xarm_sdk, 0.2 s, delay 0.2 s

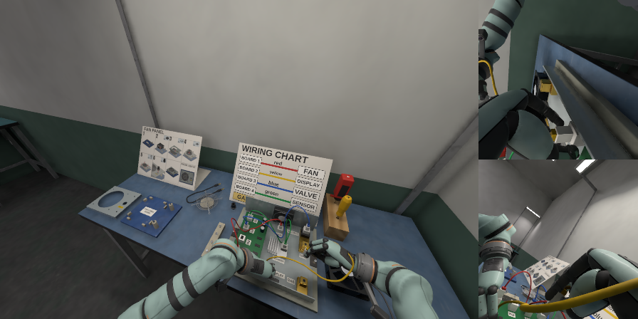R 352 -183 162, 24 72 -65, 52 47 71, 0, tips -4 38 99, 16 35 101, 5 38 53. L 364 -74 47, 49 -21 -84, 31 95 -6, 17, tips 12 -19 104, 13 -60 105, 6 -36 61. Base. Camera 120 2 644, 83 3 -56, 3 -100 0
right.set_servo_cartesian([352.1, -182.9, 162.3, 132.4, -14.8, 148.1])
right.set_gripper_position(0)
right.move_thumb(-4.0, 38.2, 99.4)
right.move_index(15.8, 34.9, 100.9)
right.move_middle(5.3, 37.6, 52.7)
left.set_servo_cartesian([364.4, -73.9, 46.7, -176.0, 32.3, 163.9])
left.set_gripper_position(178)
left.move_thumb(12.4, -18.5, 104.1)
left.move_index(13.1, -59.6, 105.4)
left.move_middle(5.6, -36.4, 61.2)
base.move(0.0, 0.0, 0.0)

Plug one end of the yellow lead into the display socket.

right.set_servo_cartesian([351.9, -183.0, 162.5, 132.4, -14.8, 148.1])
right.move_thumb(14.6, 57.3, 92.4)
right.move_index(18.6, 21.8, 92.6)
right.move_middle(5.3, 37.5, 52.6)
left.set_servo_cartesian([362.1, -71.9, 55.0, -178.4, 36.5, 162.2])
left.set_gripper_position(183)
left.move_thumb(12.0, -18.3, 104.1)
left.move_middle(4.6, -37.5, 64.2)
base.move(0.0, 0.1, 0.0)
